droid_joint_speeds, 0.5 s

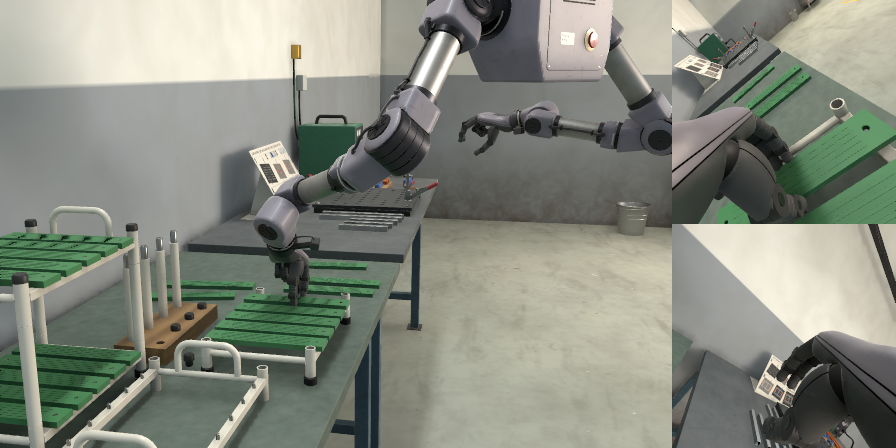R joints -36 26 136 9 -22 9, 393 -281 350, 62 11 -78, 74 24 63, 43, tips 15 18 124, 23 76 125, 5 76 125, -11 40 66, -27 38 59. L joints -21 42 89 82 -51 -74, 294 437 70, 1 0 -100, -60 80 -1, 36, tips 16 -15 125, 22 -66 125, 5 -66 124, -12 -43 56, -28 -40 51. Torso joints 679. Base. Camera -875 1343 556, 74 -64 -21, -66 -75 0

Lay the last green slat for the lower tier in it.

[0.00, -0.01, 0.00, 0.01, -0.01, -0.02, 0.55, 0.000, 0.000, 0.000, 0.000, 0.000, 0.000, 0.000, 0.000, 0.000, 0.000, 0.000, 0.000, 0.000, 0.000, 0.000, 0.21, -0.33, 0.08, -0.48, -0.19, 0.24, 0.78, 0.001, -0.009, -0.004, 0.001, 0.001, 0.001, 0.000, 0.002, 0.001, 0.000, 0.000, 0.000, 0.000, 0.000, 0.000, 0.000, -0.001, 0.000, 0.001]
